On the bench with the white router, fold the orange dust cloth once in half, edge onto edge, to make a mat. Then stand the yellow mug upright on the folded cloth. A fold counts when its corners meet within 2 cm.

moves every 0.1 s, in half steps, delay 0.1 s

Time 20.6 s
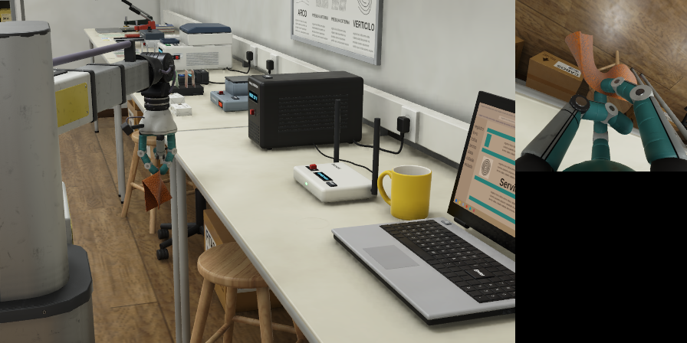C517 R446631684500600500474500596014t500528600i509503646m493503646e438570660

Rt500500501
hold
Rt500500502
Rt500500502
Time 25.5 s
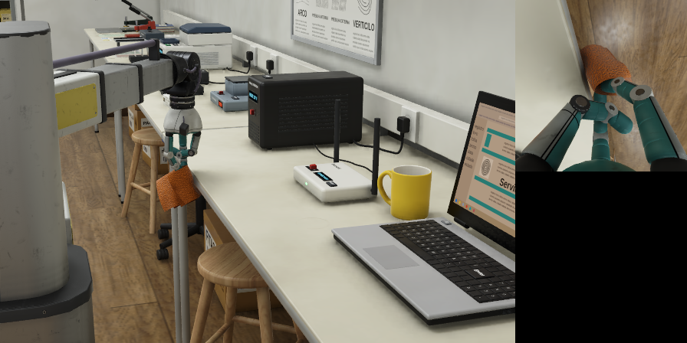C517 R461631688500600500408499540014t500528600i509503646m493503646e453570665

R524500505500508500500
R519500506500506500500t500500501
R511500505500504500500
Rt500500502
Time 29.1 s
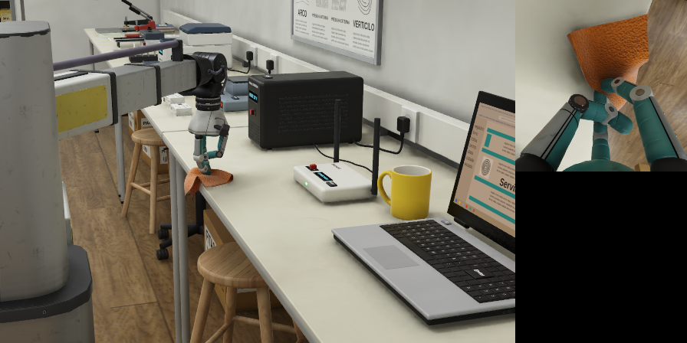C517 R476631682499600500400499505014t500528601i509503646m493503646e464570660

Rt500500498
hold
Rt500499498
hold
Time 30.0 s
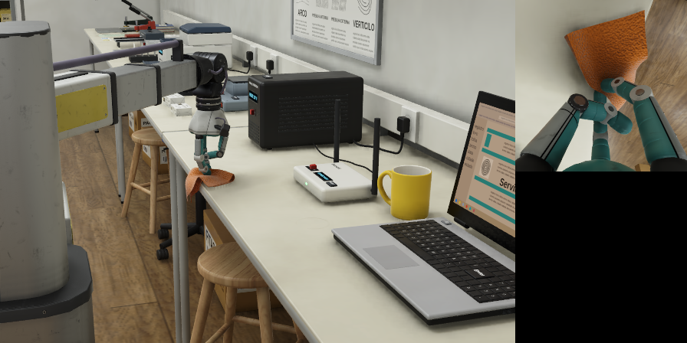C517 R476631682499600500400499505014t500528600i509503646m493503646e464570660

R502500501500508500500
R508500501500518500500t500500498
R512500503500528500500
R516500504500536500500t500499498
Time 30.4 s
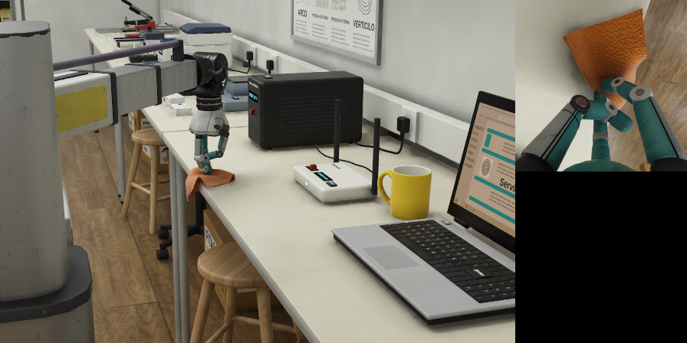C517 R477631683499600500401499513014t500528601i509503646m493503646e466570660

R517500505500538500500
R517500505500538500500
R517500505498538499500t500500501
R519500506498540499500
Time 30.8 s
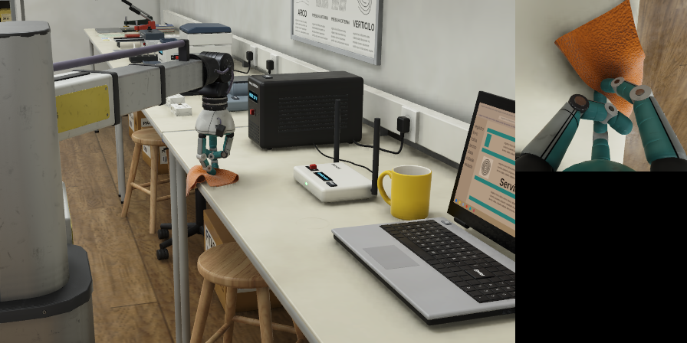C517 R480631684499600500408499539014t500528600i509503646m493503646e469570662

R523500507500540500500t500501502
R523500507499538502500t500501502
R523500507498538506500
R524500505496538509500t500499498
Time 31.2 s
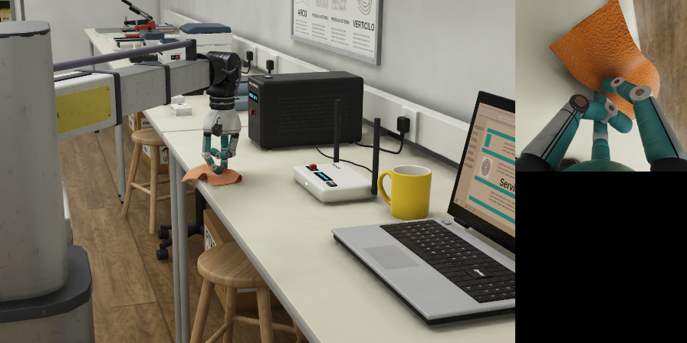C517 R485631685498600500422499563014t500528602i509503646m493503646e474570664

R526498506495536511500
R525496508492536514500t500499498
R525496508491534516500
R526494506491532518500
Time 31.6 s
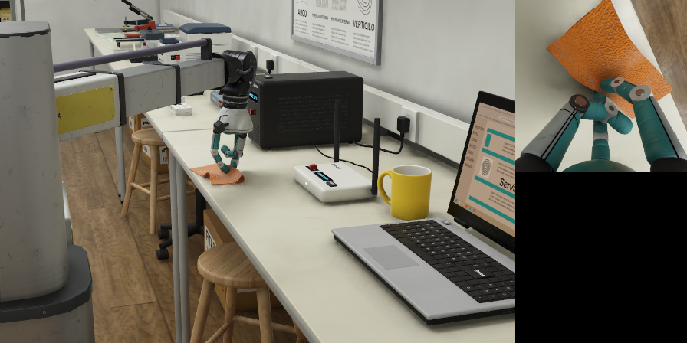C517 R489631686489599497442496581014t500528600i509503646m493503646e484570667

R524492505488530519500
R523490507488530519500t500500501
R523490507488526519500t500501502
R519488506489522517500t500501502
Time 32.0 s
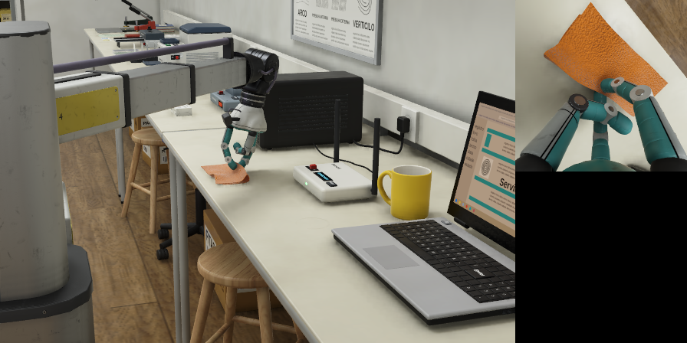C517 R494629687475597494462496592014t500528600i509503646m493503646e496570671

R517488505489518515500
R514490502491514511500t500500498
R510494502494508508500
Rt500499498
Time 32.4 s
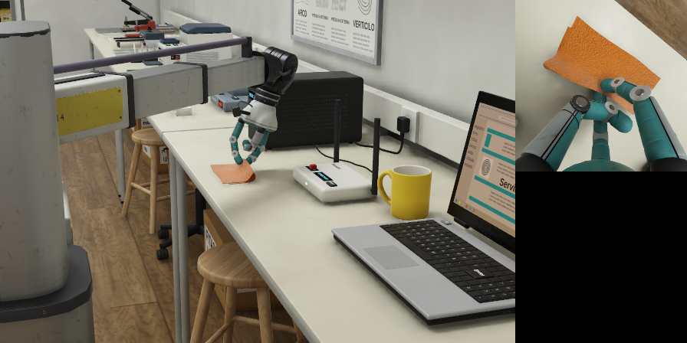C517 R497627688465593491473500596014t500528601i509503646m493503646e504570674

hold
R500498500
Rt500500501
hold
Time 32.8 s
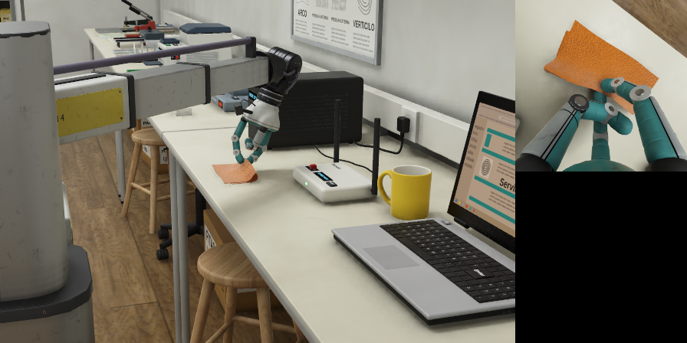C517 R497627688464593490474500597014t500528599i508503646m493503646e505570674

Rt500501502
Rt500501502
hold
Rt500499498
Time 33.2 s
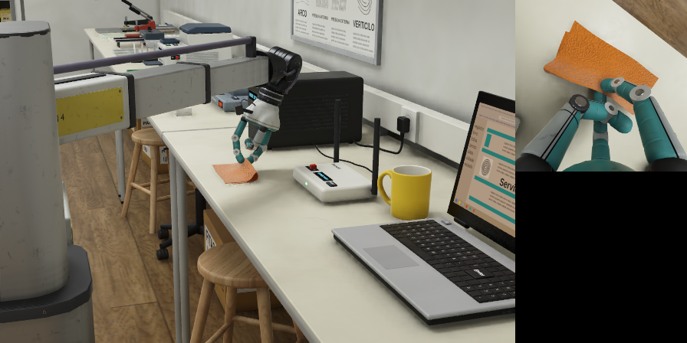C517 R498627688464593490474500596014t500528602i508503646m493503646e505570674

hold
hold
hold
hold
Rt500500501
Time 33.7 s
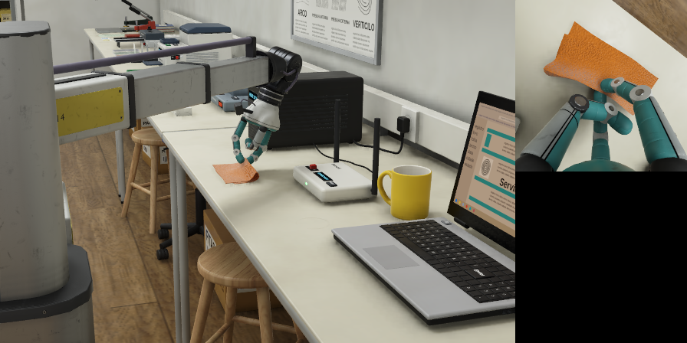C517 R498627688464593490474500596014t500527599i508503646m492503646e505570674

hold
Rt500501502
Rt500501502
hold
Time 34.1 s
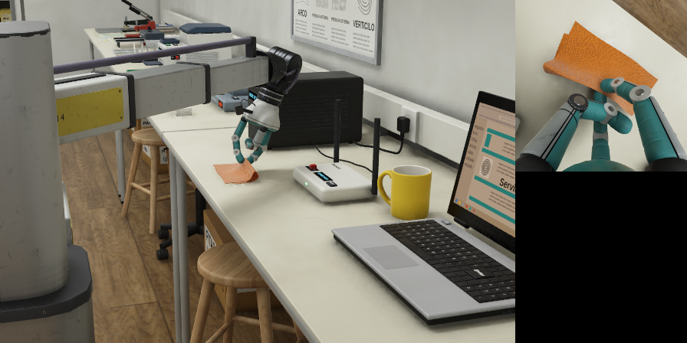C517 R498627688464593490474500596014t500528601i508503646m492503646e505570674

Rt500500498
hold
Rt500499498
hold
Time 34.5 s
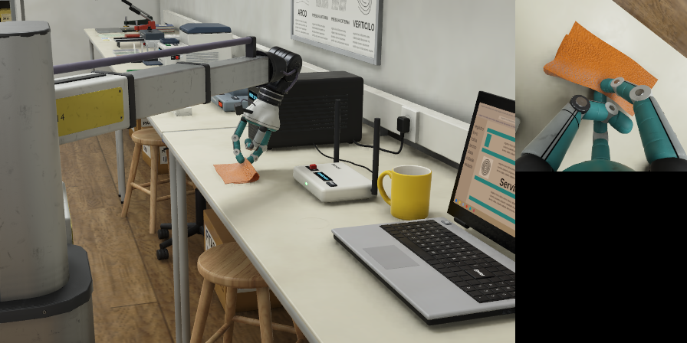C517 R498627688464593490474500596014t500528600i508503646m492503646e505570674

hold
Rt500500501
hold
Rt500501502
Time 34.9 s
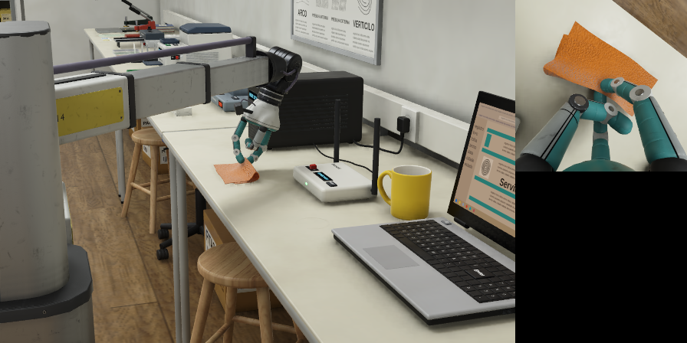C517 R498627688464593490474500596014t500528600i508503646m492503646e505570674

Rt500501502
hold
Rt500499498
hold
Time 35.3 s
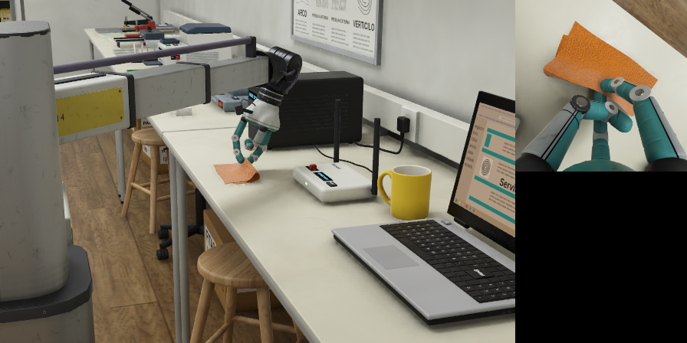C517 R498627688464593490474500596014t500528601i508503646m492503646e505570674

Rt500499498
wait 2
Rt500500501
hold
Rt500501502
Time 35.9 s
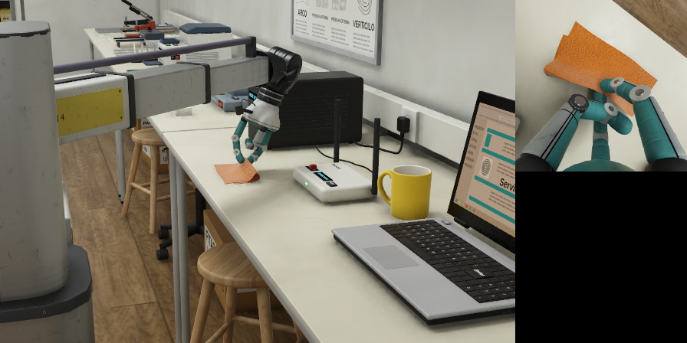C517 R498627688464593490474500596014t500528600i508503646m492503646e505570674

Rt500501502
hold
Rt500500498
Rt500499497
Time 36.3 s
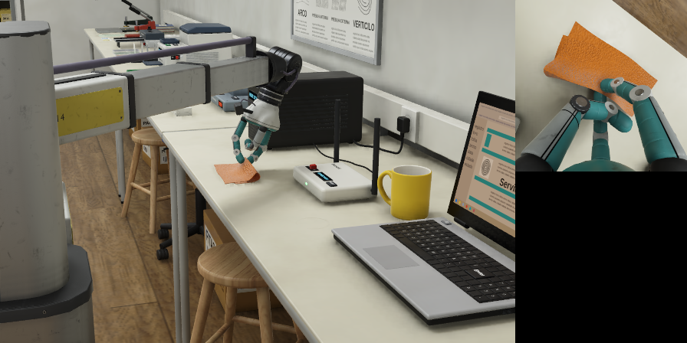C517 R498627688464593490474500596014t500528601i508503646m492503646e505570674

Rt500499498
hold
hold
Rt500500501
hold
